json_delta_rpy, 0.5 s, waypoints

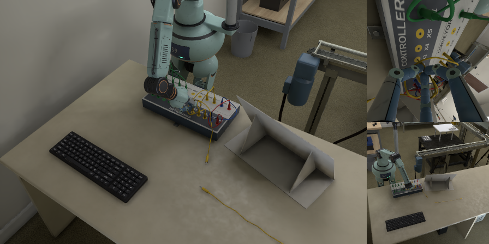R 382 281 105, -62 26 -74, -68 30 67, 7, tips 0 -19 148, 7 -3 141, -8 -4 141. Base. Camera 1338 881 1147, -58 -39 -71, -56 83 0

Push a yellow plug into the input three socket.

{"arm": {"position": {"x": 0.0, "y": 0.0, "z": -6.0}, "rotation": {"roll": 0.0, "pitch": -0.1, "yaw": -0.1}, "grip": 0.08, "thumb": {"thumb_x": 0.0, "thumb_y": 1.2, "thumb_z": -0.3}, "index": {"index_x": -16.0, "index_y": -2.4, "index_z": -10.2}, "middle": {"middle_x": 17.4, "middle_y": -2.1, "middle_z": -10.5}}, "base": {"forward": -0.4, "left": -0.2, "turn_left": 0.0}}
